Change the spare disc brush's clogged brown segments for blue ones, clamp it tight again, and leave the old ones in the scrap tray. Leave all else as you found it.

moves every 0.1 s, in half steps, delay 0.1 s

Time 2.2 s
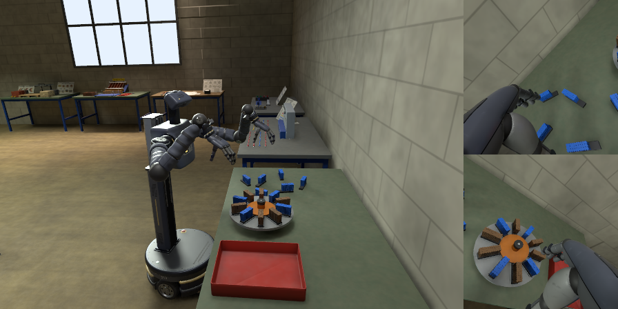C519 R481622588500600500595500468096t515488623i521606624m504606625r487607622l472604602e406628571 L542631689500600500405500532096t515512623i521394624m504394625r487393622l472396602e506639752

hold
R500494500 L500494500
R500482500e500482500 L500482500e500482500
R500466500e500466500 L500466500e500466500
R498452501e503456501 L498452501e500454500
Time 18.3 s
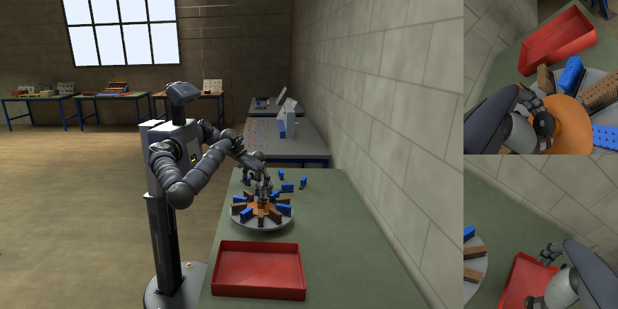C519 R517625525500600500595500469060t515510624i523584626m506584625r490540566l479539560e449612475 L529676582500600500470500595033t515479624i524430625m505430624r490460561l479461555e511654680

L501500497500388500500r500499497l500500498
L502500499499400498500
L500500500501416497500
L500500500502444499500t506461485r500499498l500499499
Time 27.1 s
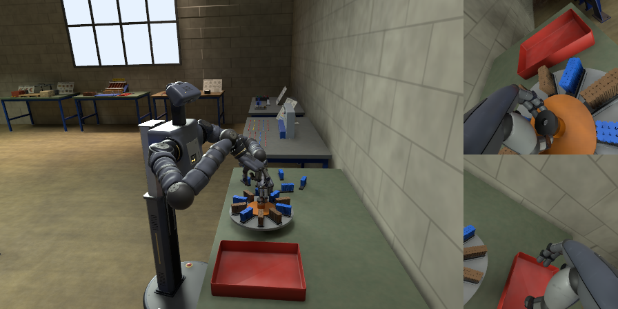C519 R517625525500600500595500469060t515510624i523584626m506584625r490540566l479539560e449612475 L530674583500600500477500597032t515477624i524429626m506432625r490460562l479460556e521635686

L498498497500402500500r500500497l500500498
L498496497499414498500
L498494497499438498500r500499498l500499498
L500490496500470500500
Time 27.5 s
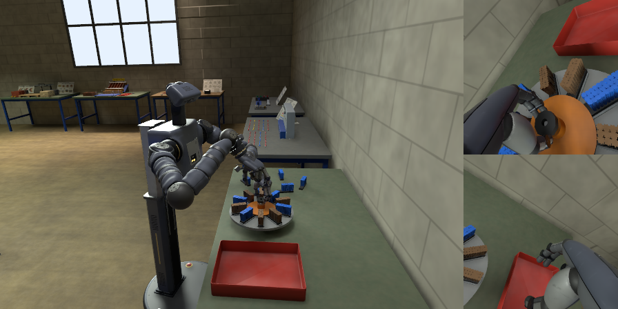C519 R517625525500600500595500469060t515510624i523584626m506584625r490540566l479539560e449612475 L529674583500600500418500558032t513478624i524429626m507432625r491460559l479460553e520644675

L500490496
L500492496t507461485r499499499l500499499
hold
hold
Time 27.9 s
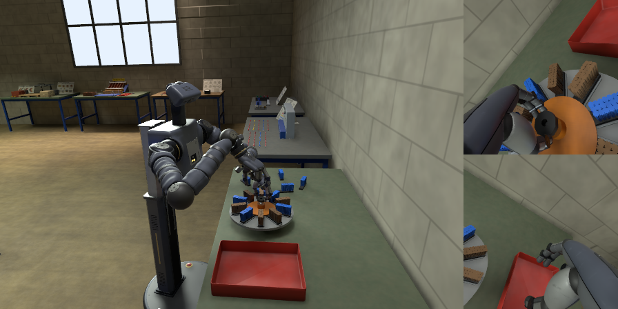C519 R517625525500600500595500469060t515510624i523584626m506584625r490540566l479539560e449612475 L529672583500600500414500551032t513478624i524430626m507432625r490459557l479459552e520644673

R503510512 L514480503500506500500t507462485m499517493r500499499
R506522529 L532468513500510500500
R510534548 L559472532499516498500
R513542563e540510523 L578490546500524500500e499460571
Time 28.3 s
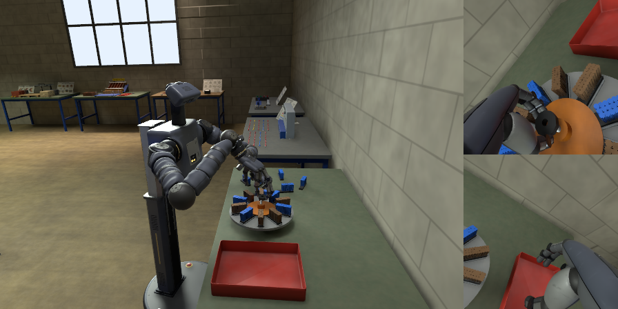C519 R517627528500600500595500468060t515510624i523584626m506584625r490540566l479539560e451613476 L532669584500600500416500554032t515478624i524429626m506433625r490458556l478458551e521642675

R515546571e543500525 L590496555500528500500
R516546572 L594500557500528500500
R514546569e550514535 L595504555500528500500
R511548564e546502533 L595508552499528498500t503462486m499515494r500499499
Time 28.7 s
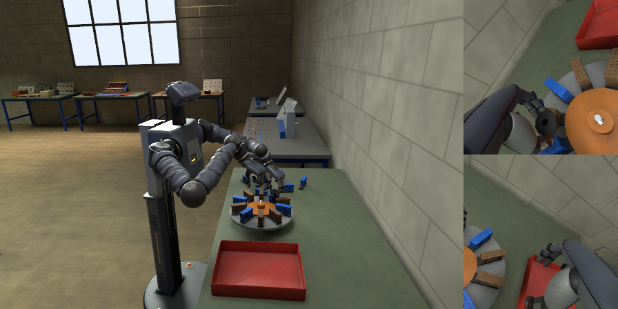C519 R521637542500600500595500469060t515510624i523584626m506584625r490540566l479539560e460615482 L550668594500600501428500569032t516478624i524429626m506433625r490458556l478458551e520633690

R512548561e543504535 L594510550497528499500
R513546563e544514541 L591510549500526500500
R511546568e546500540 L586514548499526498500
R513546567e546498544 L578524546499526498500
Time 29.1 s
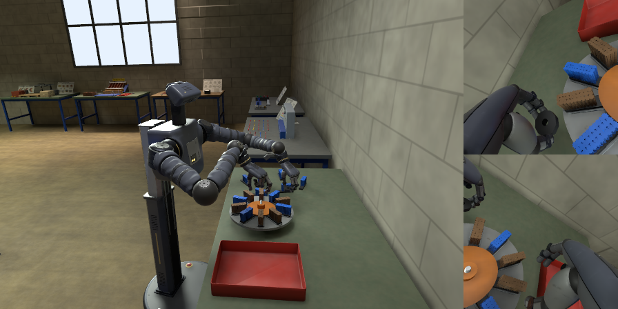C519 R523648558500600500595500468060t515510624i523584626m506584625r490540566l479539560e473616492 L572670607500600500445500583032t515478624i524429626m506433625r490457556l478458551e519629695

R512544565e544502548 L571532543499522498500
R511544564e540498546 L564540538500520500500
R510542558e535500546 L548550529502514499500t503463486i498521494
R509540553 L532558518502510499500
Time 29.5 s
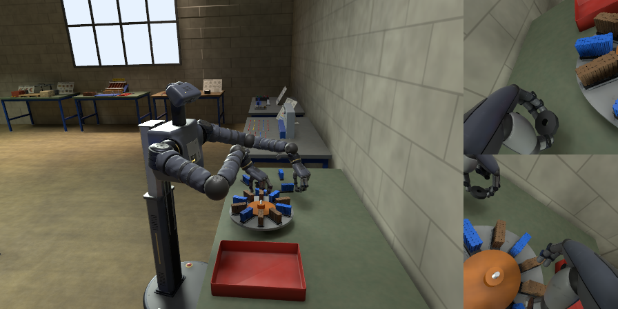C519 R526657570500600500595500468060t515510624i523584626m506584625r490540566l479539560e480616500 L586677615499600499457500590032t515478624i524429626m506433625r490457556l478458551e520630692

R509542549 L516564507
R508542544 L506564501
R507536531 L502564499
R503530517 L500562500t504465487
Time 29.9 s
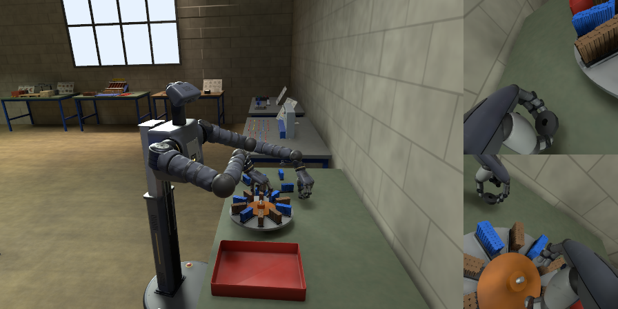C519 R528666580500600500595500468060t515510624i523584626m506584625r490540566l479539560e485620509 L590690617499600500461500592032t514478624i525429626m506433625r490457556l478458551e520635687

R501516506 L498552501m500515494
L498540501
L500522500
L499506498499500498500
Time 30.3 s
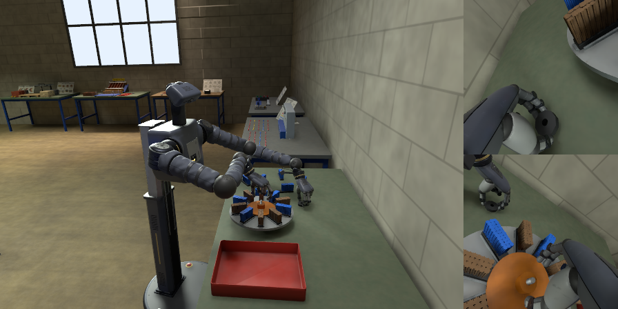C519 R528670583500600500595500469060t515510624i523584626m506584625r490540566l479539560e486622512 L590701617500600500461500592032t514478624i525429626m506433625r490457556l478458551e519640684

hold
hold
R502520499 Lt503473492i497515496m500511496
R503538501 Lt501491498i499505499m500504499
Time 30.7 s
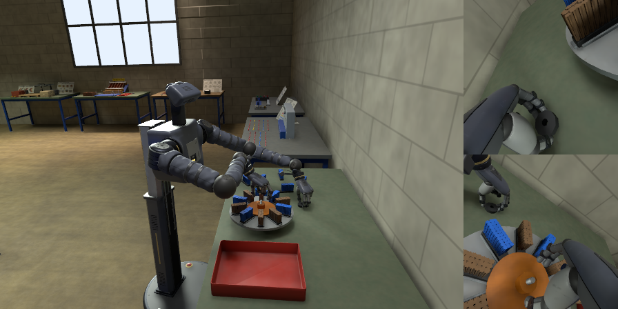C519 R528670583500600500595500469060t515510624i523584626m506584625r490540566l479539560e486622512 L590702617500600500461500592032t514478624i525429626m506433625r490457556l478458551e519640684

R503548501 Lt500501500i500499500m500499500
R501546502 Lt500502500i501498500m500498500
R498538501 Lt500502500i500497500m500497500
R499526498 Lt500503500i500496500m500496500
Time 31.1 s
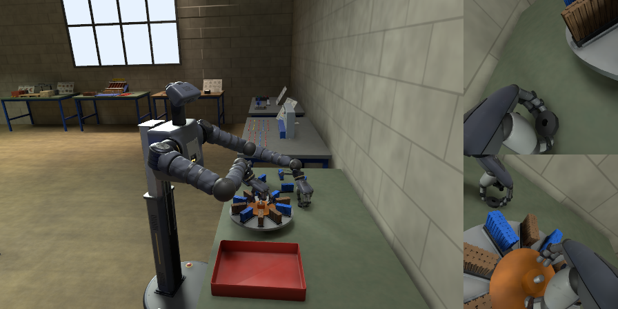C519 R529679583500600500595500469060t515510624i523584626m506584625r490540566l479539560e485626512 L590702617500600500461500592036t514481624i525428626m506431625r490457556l478458551e519640684

R499512498 Lt500510500i499490500m500488500r500502504l500502504
L500500500t501511500i499489500m500486500r500501504l500501503
R500500500 Lt501508500r500502507l501502506
Ll500500503
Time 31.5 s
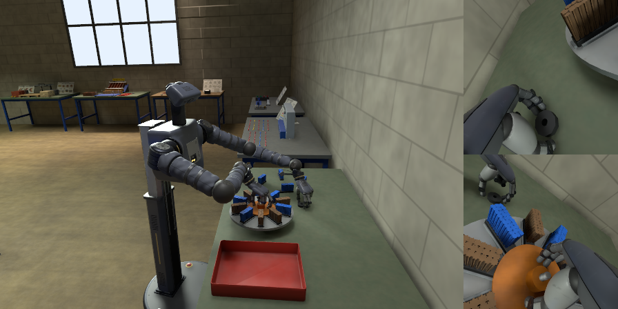C519 R529682583500600500595500469060t515510624i523584626m506584625r490540566l479539560e484627512 L590702617500600500461500592058t515490625i524417626m506418625r490459559l478460554e519640684

Lt500501500r500500504l500500503
Lt500499500r500500502l500500502
Lt500499500r500500502
L498498501
Lr500500501l500500501
